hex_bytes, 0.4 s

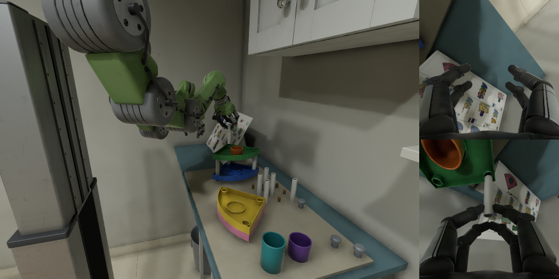R 103 228 992, 34 81 48, -82 0 58, 10, tips 19 -13 145, 18 12 145, -18 5 144, -18 -4 144. L -91 310 1130, 11 98 17, -84 0 55, 66, tips 18 41 147, 18 -41 147, -18 -41 147, -18 41 147. Base. Camera 478, 0 29 96, 100 0 0

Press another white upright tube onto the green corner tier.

8117FC81C800800800FFF80080080080080080080080080080080080080080080080080080079A800800800800800800800800800800800800800800800
